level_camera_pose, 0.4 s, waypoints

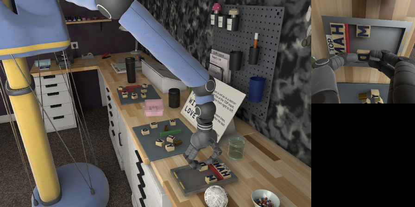R 175 672 834, 0 100 0, -95 0 -32, 28, tips 0 -25 159, 15 25 160, -15 25 160. Base. Camera 1460, -2 41 91, 100 4 0
R544668459500600500405500468028t500500500i500500500m500500500 B500500500

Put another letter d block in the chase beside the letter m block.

R544672458500600499405500468013t500508495i500493497m500494497
